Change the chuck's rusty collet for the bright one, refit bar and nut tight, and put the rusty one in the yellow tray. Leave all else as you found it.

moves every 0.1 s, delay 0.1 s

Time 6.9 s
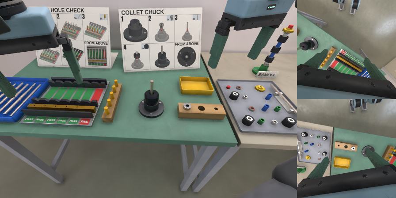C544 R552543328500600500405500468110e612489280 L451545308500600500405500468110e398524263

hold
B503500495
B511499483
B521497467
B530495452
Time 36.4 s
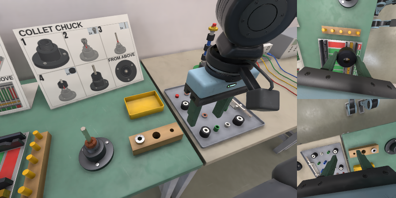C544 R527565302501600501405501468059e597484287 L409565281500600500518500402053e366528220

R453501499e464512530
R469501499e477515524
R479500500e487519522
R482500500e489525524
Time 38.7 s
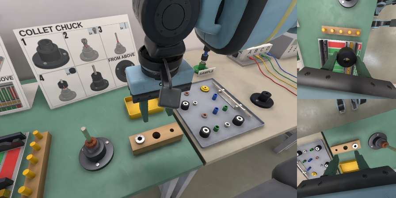C544 R507565305501600503404502472048e582513313 L409565281500600500518500402053e366528220

R512497511503504499500e511488492
R513496512503505499500e512487491
R515497512504506499500e513487490
R517495514504507499500e515487489
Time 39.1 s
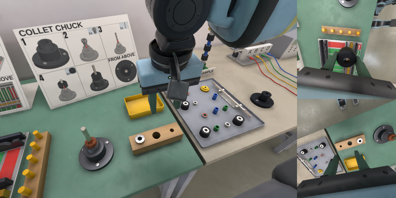C544 R513564311504600509402505481048e588506309 L409565281500600500518500402053e366528219

R518494515504507500500e516487488
R520494515504508500500e518486486
R522494515504508500500e519486484
R523493515504509501500e520487482
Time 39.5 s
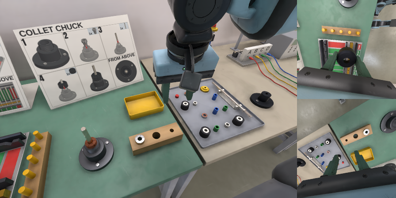C544 R520562316505599513401506491048e593502305 L409565281500600500518500402053e366528219

R525492515504509501500e521488481
R526492514504510502500e522489480
R528492514504510503500e523491478
R528492513504510504500e524494478
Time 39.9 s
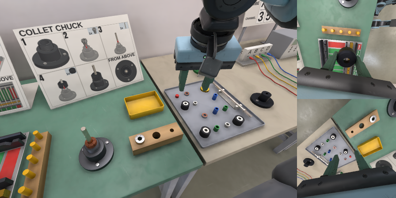C544 R533558323504598519400503507048e605496294 L409565281500600500518500402053e366528219

R529492512503510504500e524495477
R529492511503511505500e524496476
R529494509502511506500e524499476
R528495508502510507500e525502475
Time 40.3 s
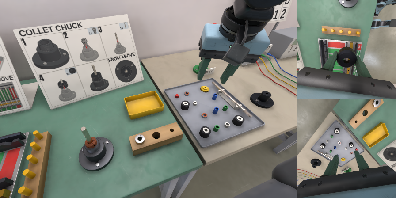C544 R544555327500597523402495521048e613495286 L409565281500600500518500402053e366528219

R527496506502510508500e524506476
R526497505502509508500e524508476
R523499504502509509500e523511478
R521501503501508510500e522514479
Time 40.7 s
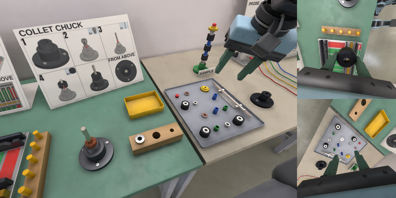C544 R556554330492596526408483534048e624498275 L409565281500600500518500402053e366528219

R518503502500508511500e521516480
R514504501500507512500e520518482
R511505501500506512500e519521484
R507506500500505512500e517523487
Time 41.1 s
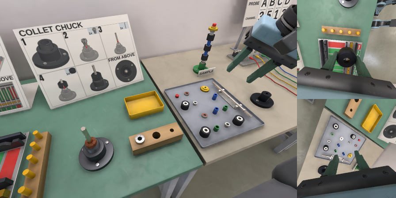C544 R563555331478593528417467544048e633505267 L409565281500600500518500402053e366528219

R504507500500504513500e515525489
R502508500499502512500
R500510499497501511500e511532499
R498511499496499509500e509536504
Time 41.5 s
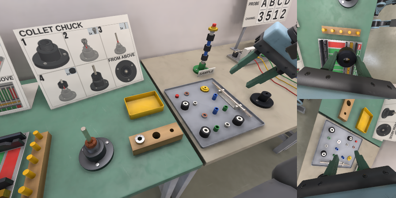C544 R564558331462588529426452548048e640516262 L409565281500600500518500402053e366528220

R495513499496497507500e505538510
R491514498495495506500e501538515
R487513497494493504500e497537520
R483512497495490503500e492535524
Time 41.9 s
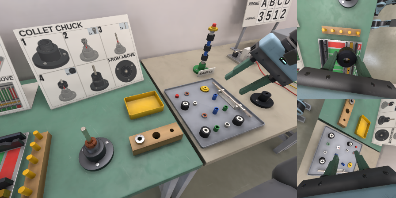C544 R561564330451585520429448548048e642532265 L409565281500600500518500402053e366528219

R480511497496489502500e489532527
R476509496496488501500e485527529
R474506495497487499500e481520531
R472505494498487498500e479515531
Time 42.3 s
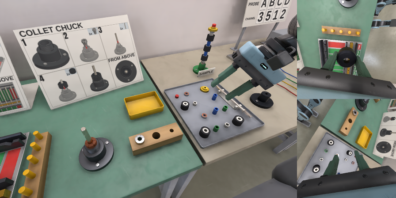C544 R552568328447585506423449538048e638546277 L409565281500600500518500402053e366528220

R473503493499487497500e477510530
R473501493500486496500e476507530
R474499494501486495500e475502529
R476498493501486494500e473498528
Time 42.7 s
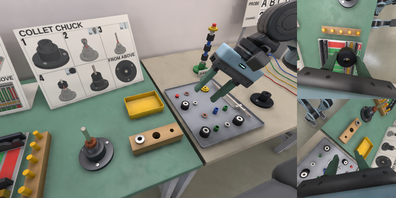C544 R540569326451587494414454522048e628551290 L409565281500600500518500402053e366528219

R477497493502486493500e473494526
R479497493503487493500e474491523
R481496493503488492500e474489521
R484495494504489492500e474489519
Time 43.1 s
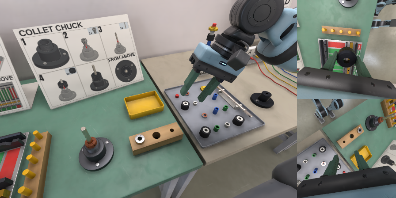C544 R530568323463592488407463502048e617549301 L409565281500600500518500402053e366528220

R485495495504490492500e477486516
R487495495504491491500e478483514
R489494496505491491500e479483512
R490494496505492492500e481485510
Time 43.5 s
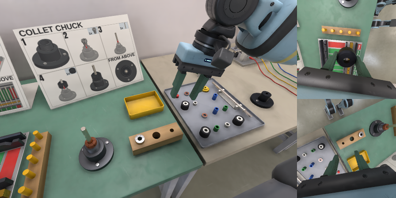C544 R524566321477597490404476486048e607543309 L409565281500600500518500402053e366528220

R492494497504493492500e481487509
R493494498504494493500e482485507
R494495498504494493500e486485505
R496496498504495494500e487487504
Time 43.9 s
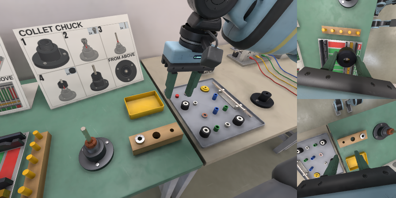C544 R520563320491599495404490474048e597535314 L409565281500600500518500402053e366528220

R496496499504496495500e489491504
R497496499503497496500e490491502
R498496499502498496500e492493502
R499498499502499497500e494494501
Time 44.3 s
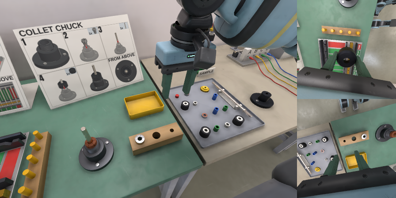C544 R519561319497600499405497469048e594531315 L409565281500600500518500402053e366528219

R499499500501499498500
hold
hold
R489501496500500500485e493492501
